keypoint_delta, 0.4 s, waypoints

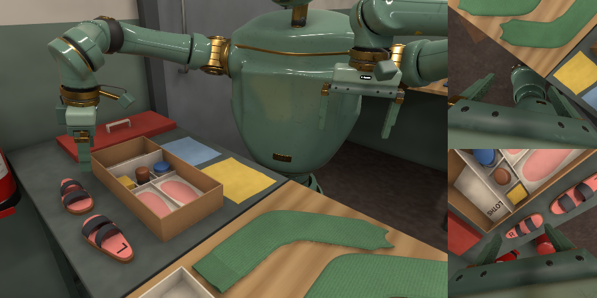R -294 295 529, -16 99 4, 32 9 -94, 88. L 263 230 525, 0 100 0, -93 0 36, 110. Base. Camera 414, 0 47 88, 100 0 0

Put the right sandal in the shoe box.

R452512496502512474564496505 L500500500
